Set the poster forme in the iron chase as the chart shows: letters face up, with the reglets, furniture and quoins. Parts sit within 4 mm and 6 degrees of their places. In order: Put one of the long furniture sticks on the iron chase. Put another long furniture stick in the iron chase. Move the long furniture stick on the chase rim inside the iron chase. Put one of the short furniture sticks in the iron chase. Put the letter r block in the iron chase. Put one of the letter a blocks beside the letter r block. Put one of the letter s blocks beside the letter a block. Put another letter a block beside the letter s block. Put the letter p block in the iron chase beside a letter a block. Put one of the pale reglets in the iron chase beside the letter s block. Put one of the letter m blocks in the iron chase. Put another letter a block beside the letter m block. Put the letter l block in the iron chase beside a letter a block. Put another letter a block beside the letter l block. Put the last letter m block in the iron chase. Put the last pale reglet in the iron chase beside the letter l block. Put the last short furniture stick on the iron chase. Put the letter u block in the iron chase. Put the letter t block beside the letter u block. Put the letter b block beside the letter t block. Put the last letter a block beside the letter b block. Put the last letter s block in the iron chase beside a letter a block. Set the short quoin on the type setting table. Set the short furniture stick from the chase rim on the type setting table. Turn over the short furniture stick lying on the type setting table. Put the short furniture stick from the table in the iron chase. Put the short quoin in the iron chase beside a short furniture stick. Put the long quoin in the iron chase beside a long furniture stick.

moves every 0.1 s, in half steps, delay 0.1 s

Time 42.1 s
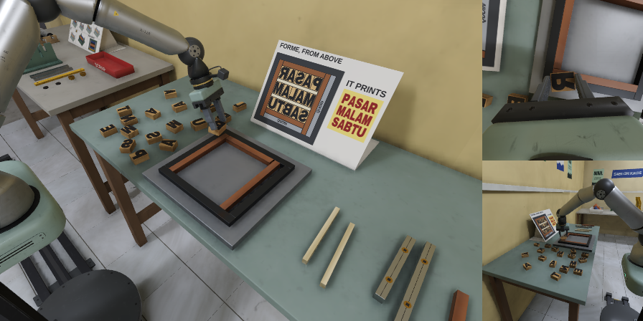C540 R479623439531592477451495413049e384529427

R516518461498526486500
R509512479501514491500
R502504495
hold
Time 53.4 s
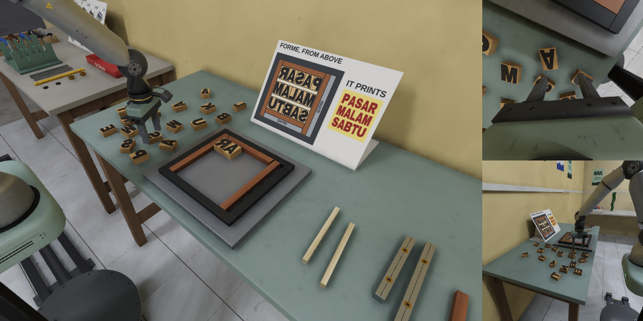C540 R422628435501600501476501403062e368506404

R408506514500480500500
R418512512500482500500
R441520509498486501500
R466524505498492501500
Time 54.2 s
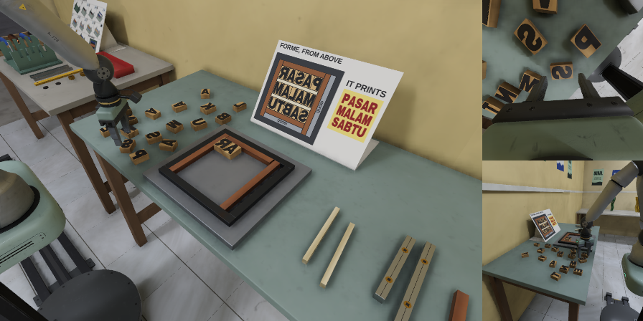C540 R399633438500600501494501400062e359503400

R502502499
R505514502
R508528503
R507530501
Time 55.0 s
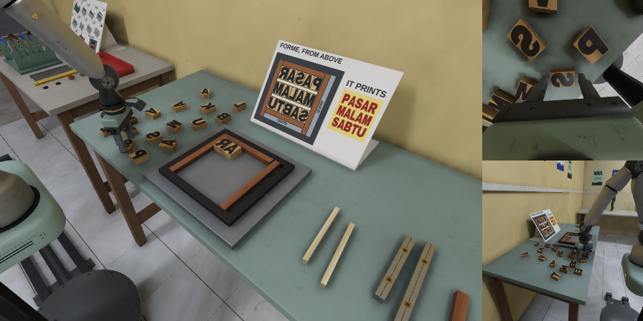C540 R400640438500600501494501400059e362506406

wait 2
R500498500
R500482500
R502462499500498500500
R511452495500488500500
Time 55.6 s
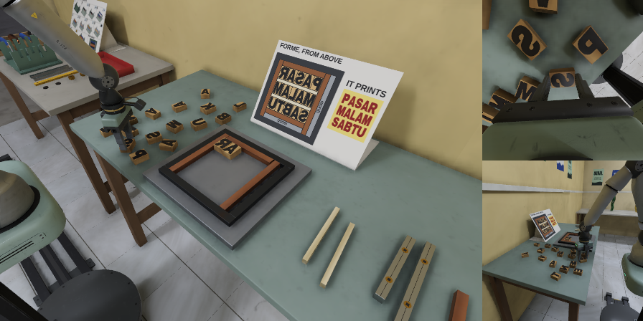C540 R400638438500600501494501400049e361505404

R525450492500474500500
R551456488500456500500
R575466482500440500500
R588480481500436500500
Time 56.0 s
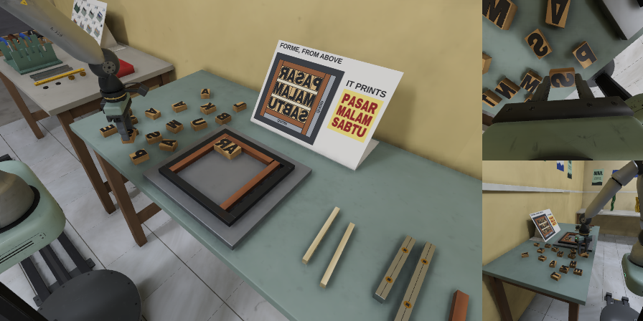C540 R407627437500600501514501401049e362502396

R592490482499436498500
R594496481499434498500
R592498482500434500500
R591498480500434500500
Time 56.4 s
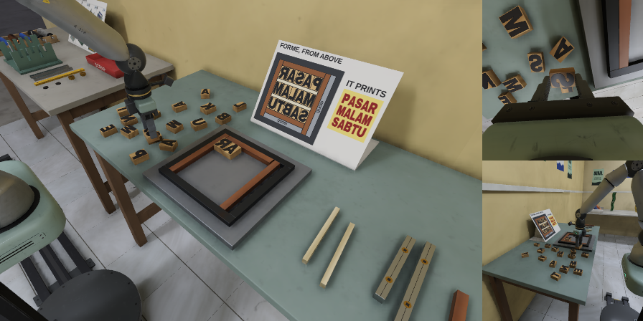C540 R427624433500600501561501421049e372504396

R589500481499434498500
R589500479501436497500e553524502
R590500478502436499500
R589500479500434500500
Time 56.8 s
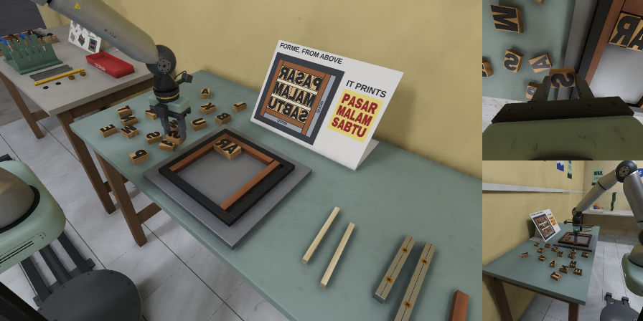C540 R448624428500600501592501460049e385509397

R589502481499434498500
R590502483499434498500
R592502482499434498500
R591502480502436499500
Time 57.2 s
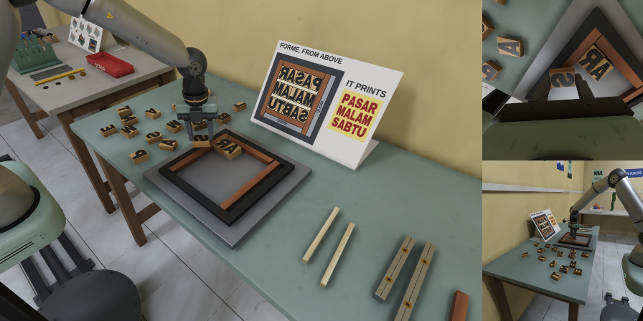C540 R468624424499600500599501511049e399516395

R589502479502436499500
R582504479501440497500
R572506481499448498500
R555510486500460500500
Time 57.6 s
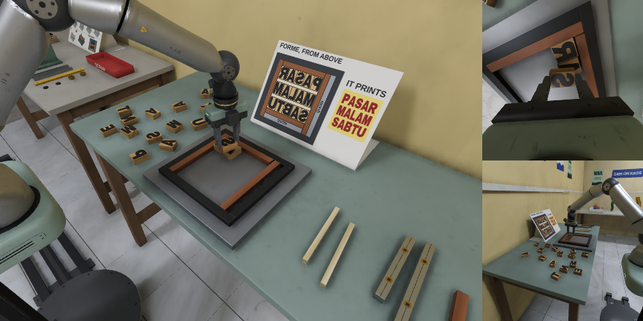C540 R488625420500600500583500556049e413525391

R534514493500472500500
R516510498501484497500
hold
R500500500500500500500
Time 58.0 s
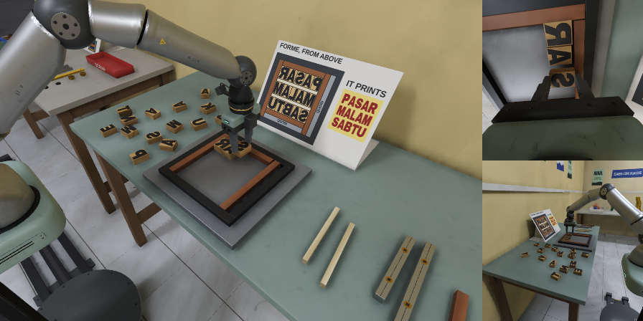C540 R497627418500600500567500574049e419531389

hold
hold
R496514502
R493528503498500501500
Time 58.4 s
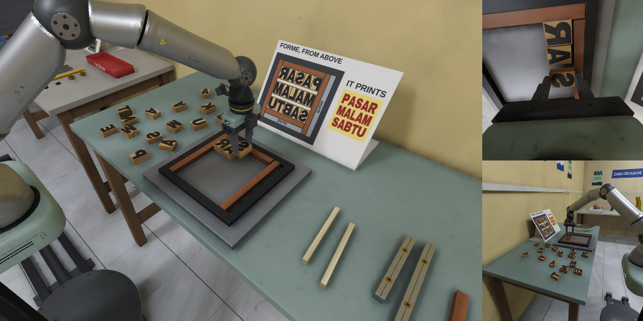C540 R497627418500600500567500574049e419531389

R493534505
R495530504
R496516502
R498504501500498500514
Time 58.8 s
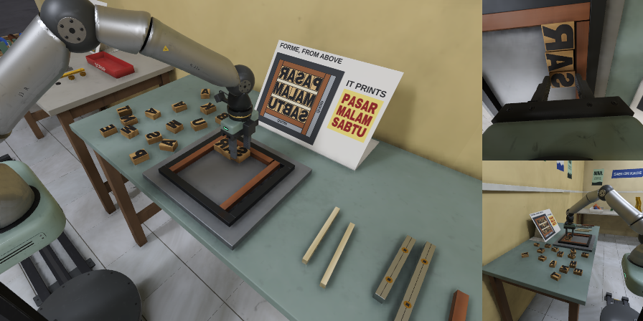C540 R495634419500600499567501574049e420533390

R498500501500498500504
R500500500
hold
R500496500
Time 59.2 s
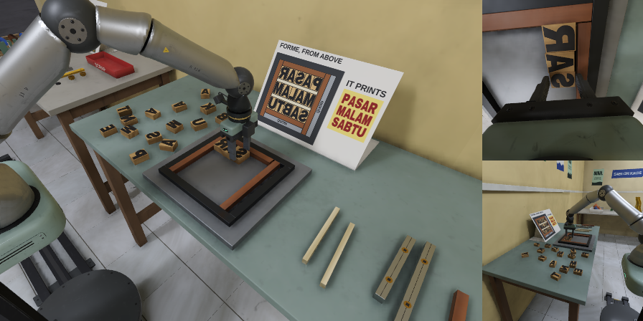C540 R495635419500600499567501575053e420533390

R500480500
R496464502
R482468520502502499500
R466486544
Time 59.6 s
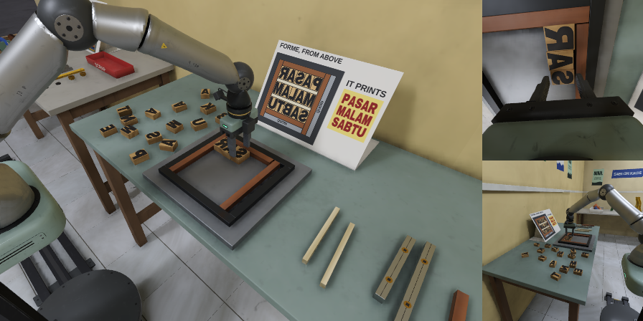C540 R495630419500600499567501574053e419531390

R455496564500504500500e471484536
R446500574500504500509
R443500577500504500500
R444500575500506500500
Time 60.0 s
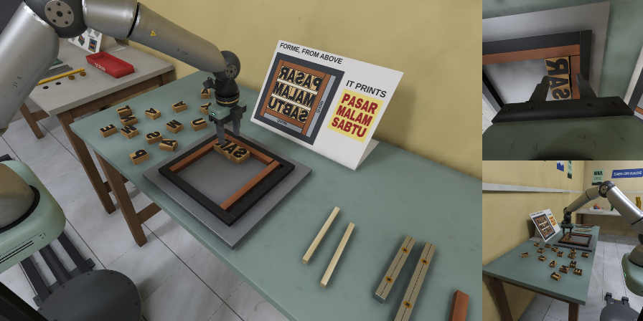C540 R485629432500600500569500573062e413527396

R445500577
R445502577500504500500
R443502577500506500500
R441500578500504500500
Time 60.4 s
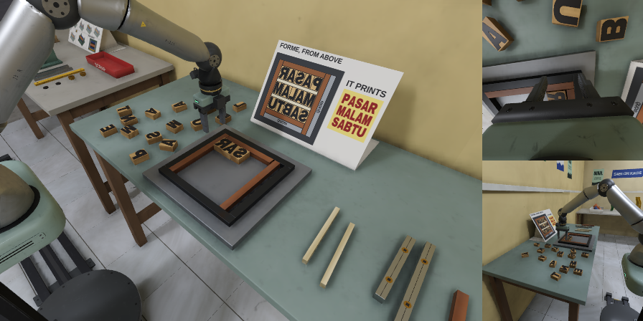C540 R472629449500600500571500570062e407526404

R443500577500504500500
R445502577500504500500
R445502577500504500500
R443500577501504502500
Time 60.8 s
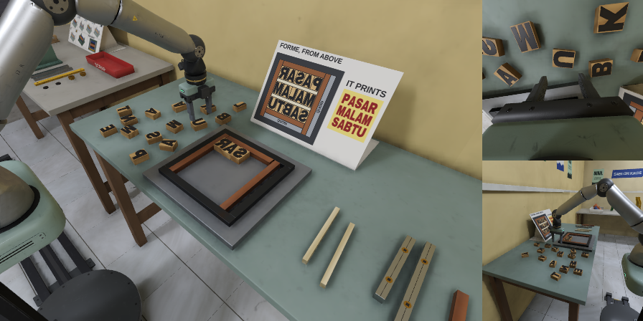C540 R459629466500600500574500567062e401527412

R443498577501504502500
R446498578500506500500
R445500577e468520543
R443502573500504500500
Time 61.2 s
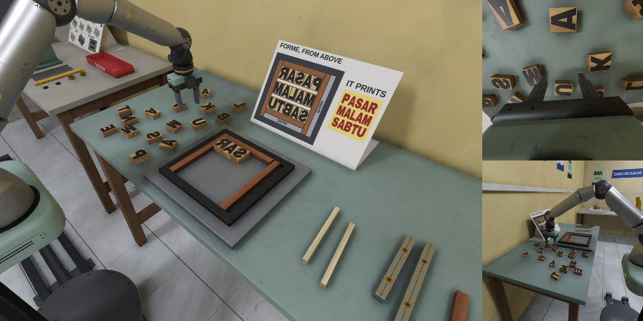C540 R446629484500600500576500565062e395530421

R448506569500504500500
R456512561500504500500
R469518545
R482520529502502499500
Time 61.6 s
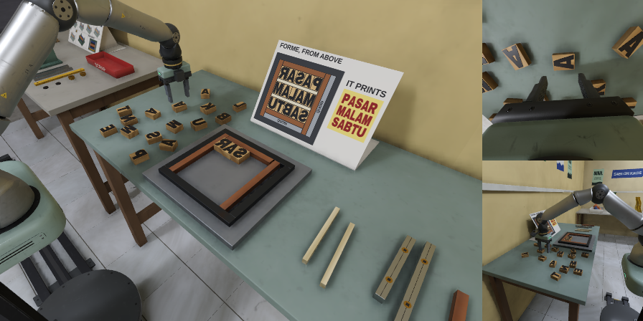C540 R435630499500600499578500562062e389535429

R492514512
R497504503
hold
hold
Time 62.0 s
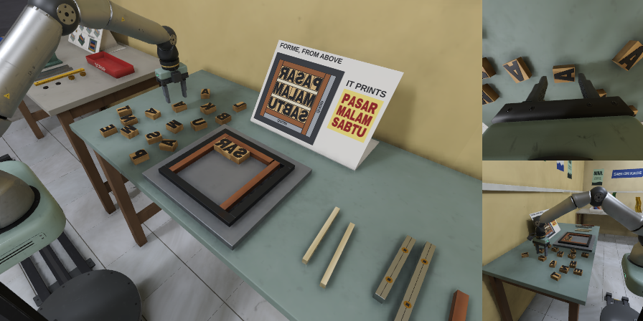C540 R432633503500600500579500561062e389538432

R506514500501500502500
R510528498
R508530499
R500524500
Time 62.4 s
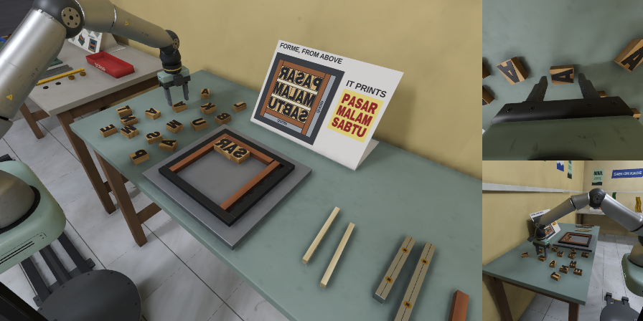C540 R434637502499600500579500561062e390539432

R500514500
R500508500498502501476
hold
R500500500500500500500
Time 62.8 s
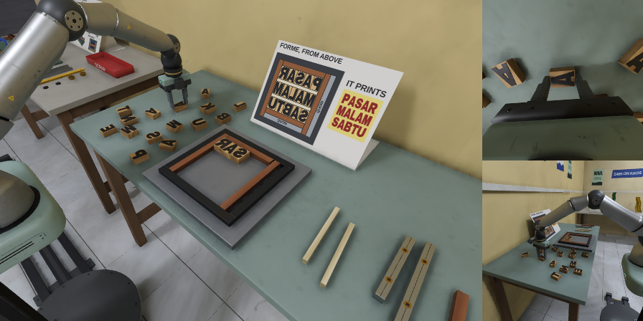C540 R434640502499600500579501561049e391541433

R500500500
R500498500
R500482500
R502464499500502500500
R509450490500514500500
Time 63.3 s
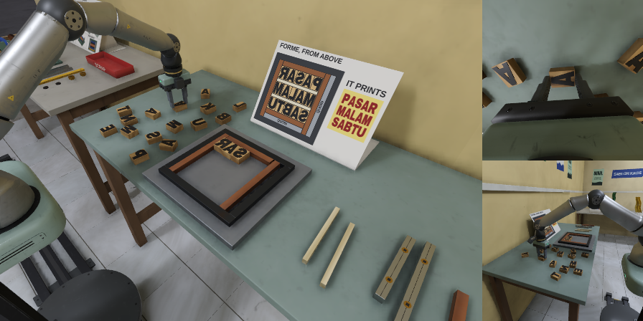C540 R434638502499600500579501561049e391541433

R518446475500530500500
R533454454500548500500
R547466435500564500500
R558482425500570500500
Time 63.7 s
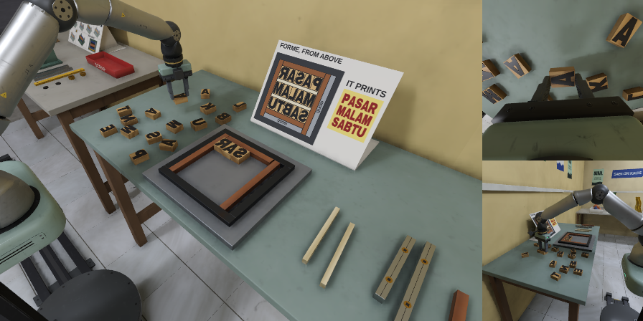C540 R438627497500600500591500542049e390534428

R560492424500570500500
R560498424498572501500
R557498423498570501500e507488484
R554502422500570500500
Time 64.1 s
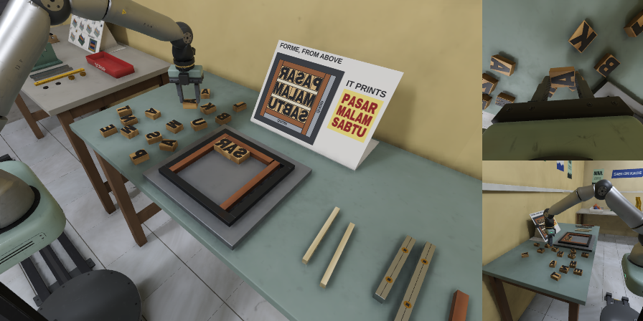C540 R451625480499600500599501487049e392529422

R557502423500570500500
R561500421500570500500
R559498422500570500500
R559496422500570500500
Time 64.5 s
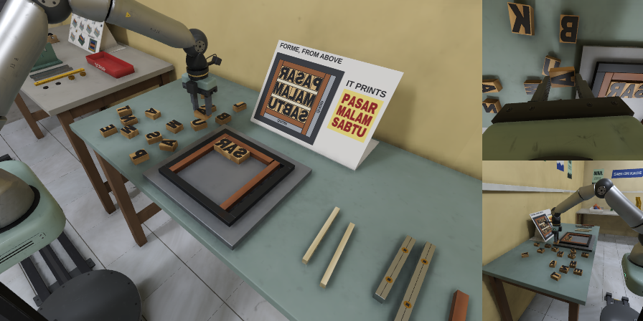C540 R464625462500600501578501437049e395527419

R559498422500570500500
R560500424500570500500
R558500425500570500500
R559500422500570500500
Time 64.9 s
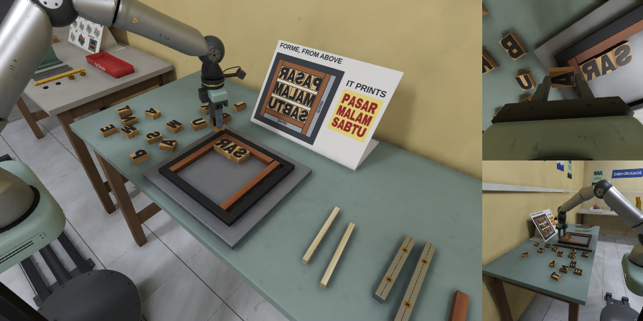C540 R477624445500600501533501406049e400529415

R560500419500570500500e531524492
R561500421500572500500
R557500423500570500500
R552504427500564500500
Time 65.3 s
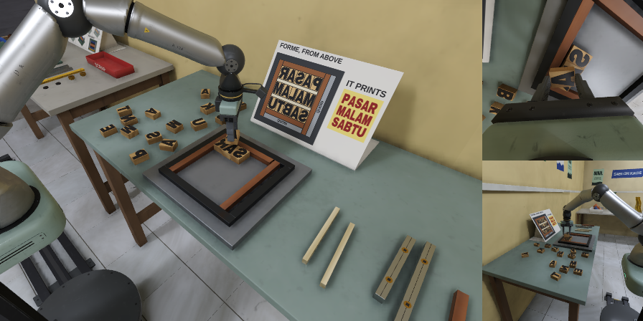C540 R491624428500600501478501403049e408534413

R545510436500556500500
R533514454499544498500
R520516470500530500500
R512510487500516500500
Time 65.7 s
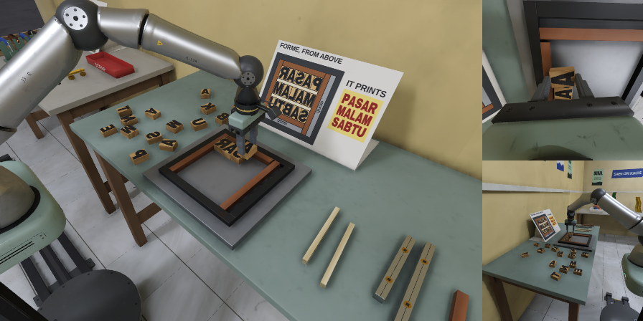C540 R501626414501600501439501421049e415539409

hold
hold
hold
R497508503
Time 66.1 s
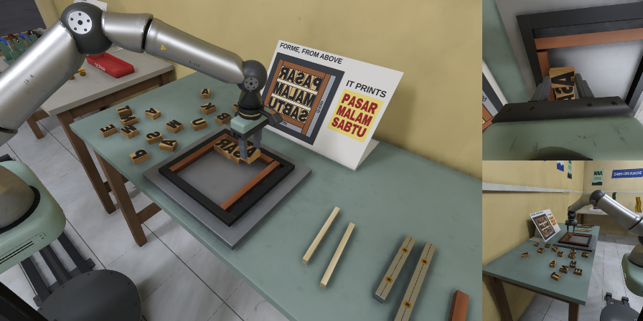C540 R502628412501600501433501426049e416541409

R494516507
R494526507
R495530504500502500500
R497520503
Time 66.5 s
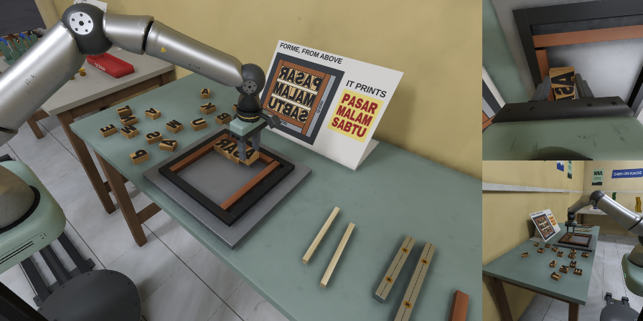C540 R501631413501600501433501426049e416541410

R495506504501500502514
R497500503501500502504
R498496501
R499480498
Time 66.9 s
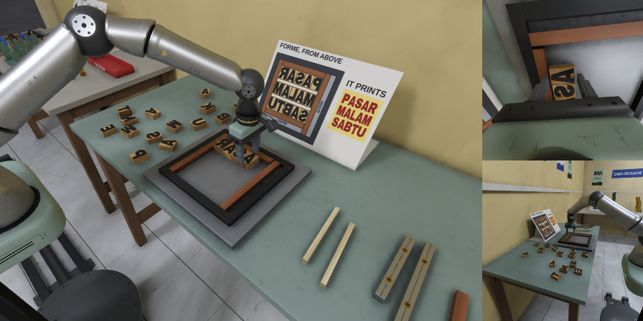C540 R501633414500600501433501426053e417542410

R494464500
R472470505
R444484510500502500500
R419494514500504500500
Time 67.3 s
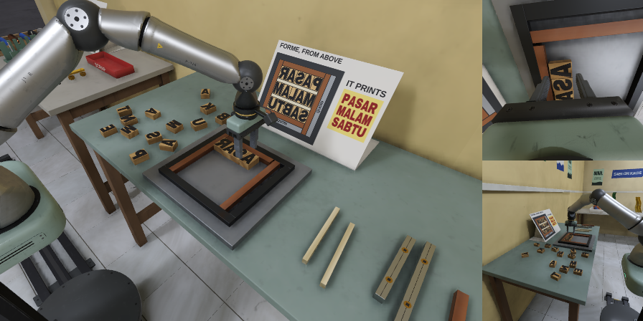C540 R498628414500600501432501426053e413538410

R405498511500506500509
R401498510500506500500e426446515
R399498511500506500500
R398498516498504501500
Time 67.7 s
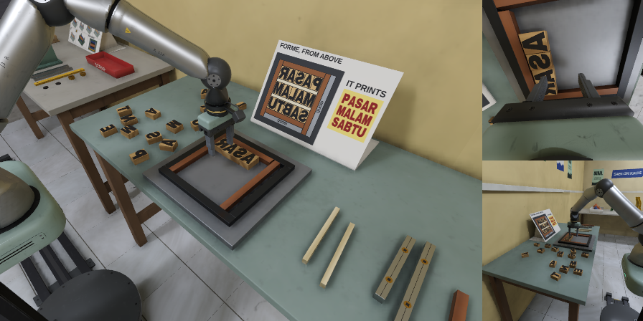C540 R478627416501600501430502429062e398526413

R400498515498504501500
R398500516501506502500
R396500515501506502500
R396500515498504501500
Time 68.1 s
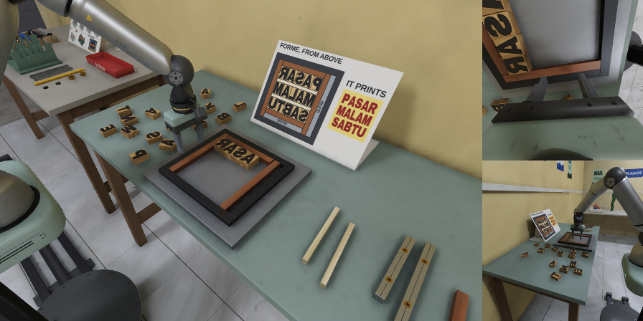C540 R455627419501600501427502432062e382515412

R398500514498504501500
R399502513500506500500
R401504512500506500500
R408512512499504503500
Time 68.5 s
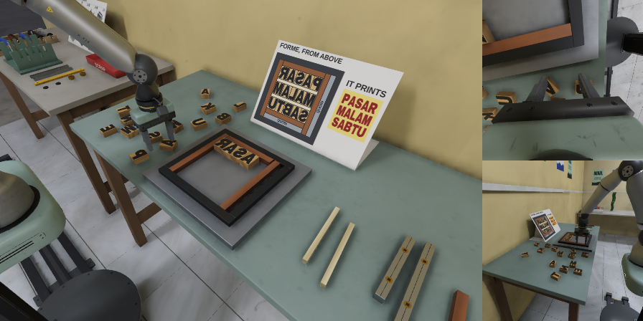C540 R432627422501600501424502435062e367507406

R422518510499504503500
R447524509500504500500
R470526506
R488518503
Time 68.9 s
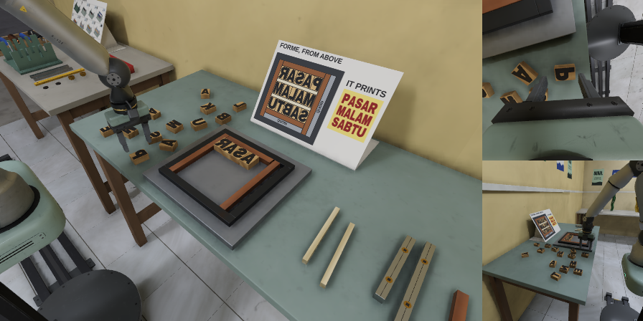C540 R415631424501600501422501437062e359504403

R496506500
hold
hold
R504514500
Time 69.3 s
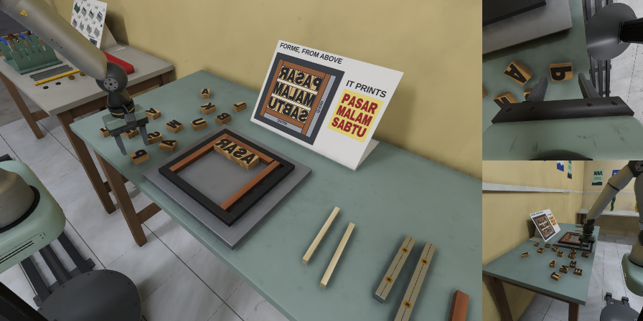C540 R413633425501600501422501438062e359505404

R506526500499498503500
R505528502
R503522501
R500514500
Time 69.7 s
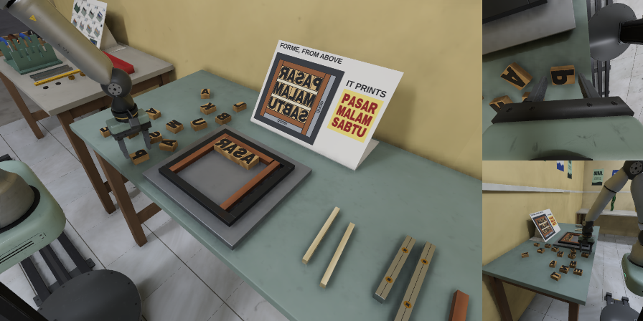C540 R414638425500600500422500437062e362507408

hold
hold
R500500500499500498476
hold
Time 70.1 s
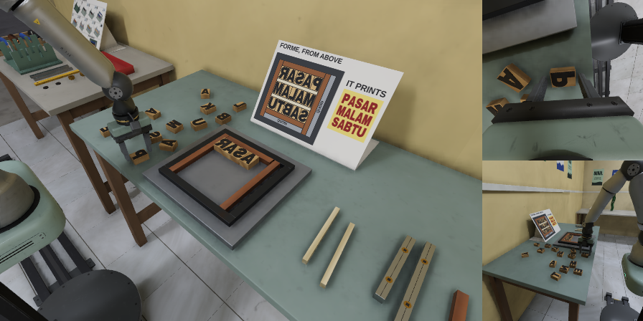C540 R414640425500600500422500437062e363508409

hold
hold
R500498500
R500482500
R501464502
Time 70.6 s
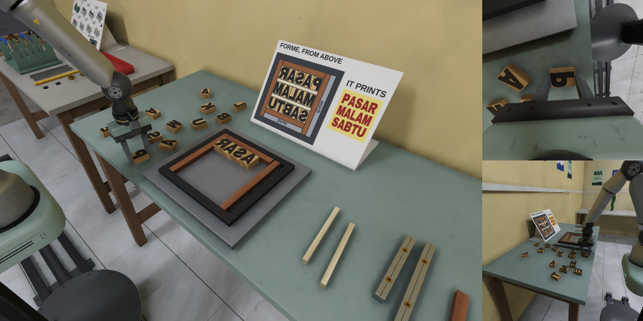C540 R414639425500600500422500437049e363508409

R512452497
R530448494500498500500e489486474
R560456488500496500500e511498491
R586470482500496500500e534510510
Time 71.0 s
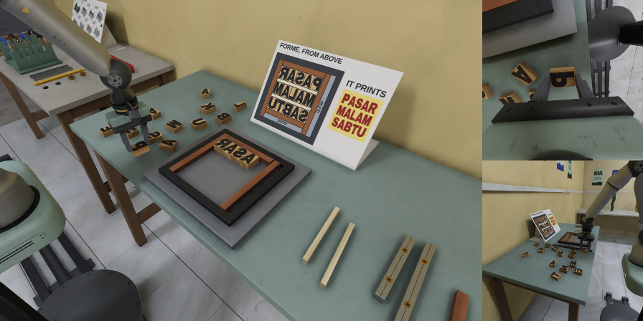C540 R417630424501600500423501436049e359504403

R600482481500496500500e550520521
R599490479500496500500e557526524
R599496477500494500500e564528524
R600498474e566530518
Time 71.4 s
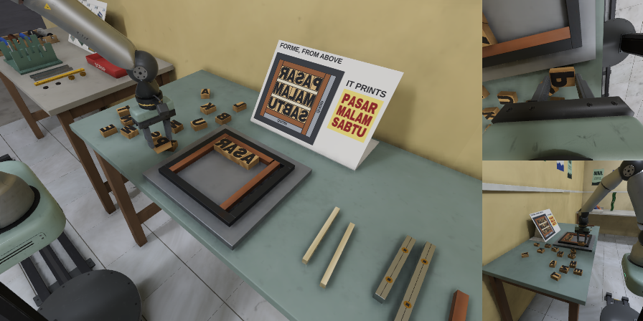C540 R438625420500600500425500434049e370508407

R600500476502496499500e569534515
R601500478502496499500
R599500479499496498500
R599502479499496498500
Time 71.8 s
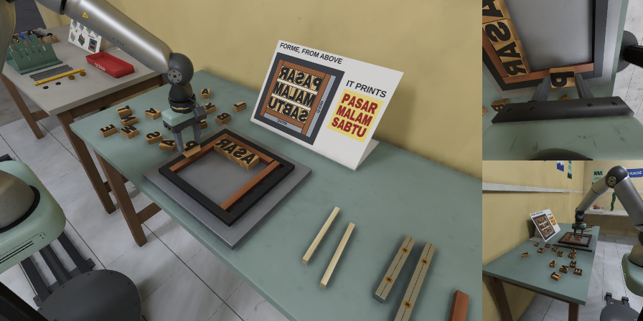C540 R461624415500600501427500431049e385516411

R600504481502496499500
R602502480502494499500
R601498478
R599498479499496498500
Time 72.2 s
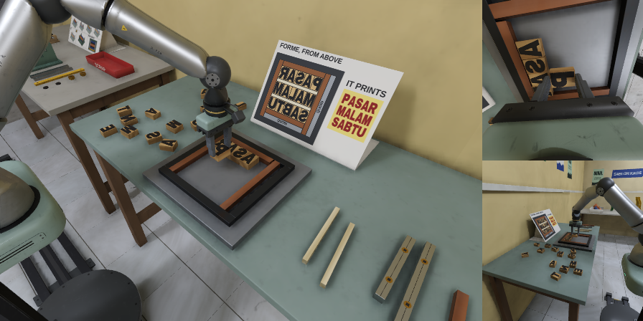C540 R483625411500600501430500428049e402527411

R592502482499496498500
R581506486502496499500
R561512490
R539516495499498498500
